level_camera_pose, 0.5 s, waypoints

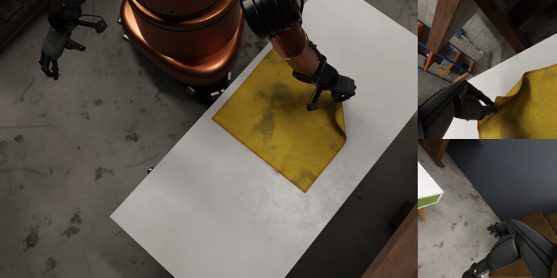R -384 964 477, 0 100 0, -66 0 -75, 81, tips 13 -10 103, 18 89 104, 3 90 105, -11 90 102. L 334 1163 445, 7 100 -1, -100 7 3, 0, tips 13 -35 105, 13 -46 106, 5 -38 53, -8 -35 48. Camera 1678, -3 96 27, 100 3 0
R404741369500600500434500425081t500500500i500500500m500500500r500500500 L584791361507600499400507503000t500500500i500500500m500500500r500500500

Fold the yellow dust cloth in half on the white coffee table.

L576787361507600499400507503000t503477489i505524488r500499499
